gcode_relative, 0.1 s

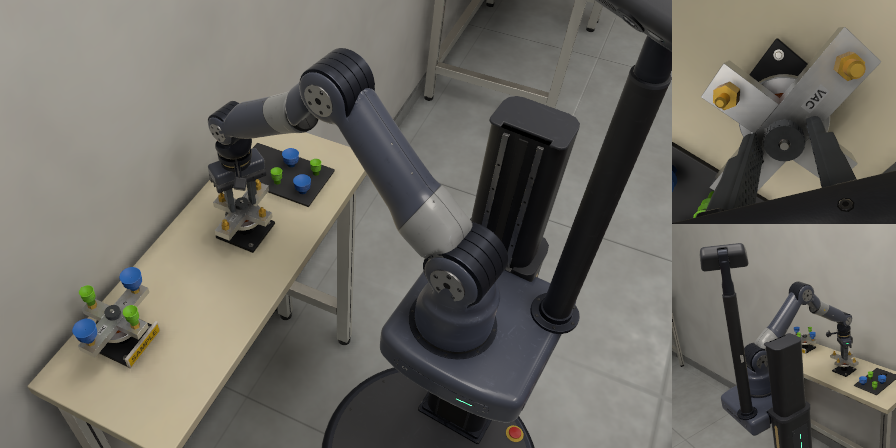R 18 -537 947, 0 0 -100, 89 -46 0, 38. Base. Camera 801 222 2062, -56 -37 -74, -55 84 0

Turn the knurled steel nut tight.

G91 G1 X0.1 Y0.9 Z0.5 A0.0 B0.0 C0.4 S38.3
